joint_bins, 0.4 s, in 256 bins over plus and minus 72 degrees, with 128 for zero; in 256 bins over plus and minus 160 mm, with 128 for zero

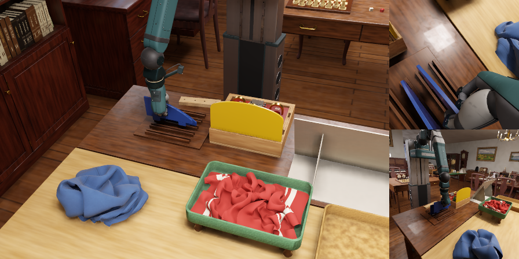R joints 9 85 68 28 -26, 555 -84 101, -58 -17 -80, 77 23 -60, 0, tips 18 44 119, 19 38 70, 5 36 71. Torso joints 936. Base. Camera 1563 618 972, -68 -39 -62, -47 88 -5

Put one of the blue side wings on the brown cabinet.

117 108 154 122 120 0 128 128 128 128 128 128 128 128 128 128 128 128 128
